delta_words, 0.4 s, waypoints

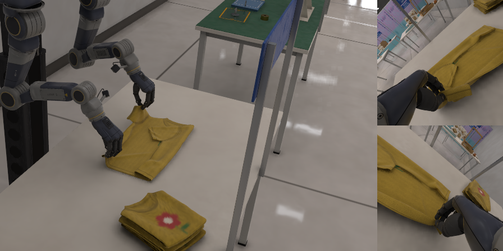R -171 1001 1495, -4 100 2, 92 5 -39, 0, tips 15 43 122, 22 55 125, 4 54 124, -13 51 122, -28 53 109. L -88 957 1782, -5 100 2, -92 -5 39, 0, tips 16 -44 122, 22 -58 125, 4 -55 124, -13 -52 122, -28 -54 109. Base. Camera 1051, 5 50 86, 99 -11 0

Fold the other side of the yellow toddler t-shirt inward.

R right 8 up 1 near 5 tipaway 1 tipleft 1t502513494i499490496m500497499r500500500l500500500 L right 27 up 1 near 11 tipleft 1t502481491i498514495m500504498r500500500l500500500 B500500500
